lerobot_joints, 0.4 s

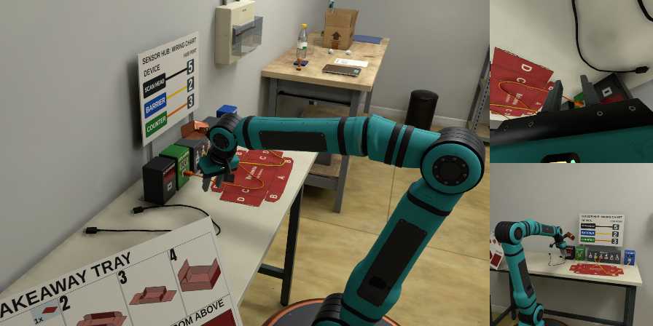R joints 67 -20 122 -13 59 34, 204 -436 89, -5 -38 -92, 100 -10 -1, 34. Base. Camera 893 516 767, -58 -68 -45, -77 63 5
{"j1.pos": 66.5, "j2.pos": -20.3, "j3.pos": 122.0, "j4.pos": -12.9, "j5.pos": 59.3, "j6.pos": 33.8, "grip.pos": 31, "forward.pos": 0.0, "left.pos": 0.0, "turn_left.pos": 0.0}

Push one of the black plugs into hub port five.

{"j1.pos": 58.4, "j2.pos": -21.4, "j3.pos": 126.5, "j4.pos": -16.7, "j5.pos": 60.4, "j6.pos": 49.2, "grip.pos": 31, "forward.pos": 0.1, "left.pos": -0.2, "turn_left.pos": 0.0}
